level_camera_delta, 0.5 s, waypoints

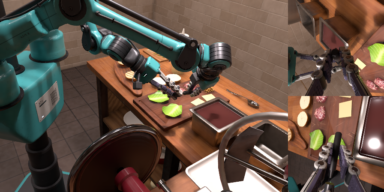R 212 507 806, -8 82 57, 42 54 -73, 14. L 137 490 756, 79 61 -6, -58 78 24, 16. Camera 679, 3 56 83, 100 -5 0

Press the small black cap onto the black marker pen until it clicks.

R500500500500500500487 L516506514500500499484
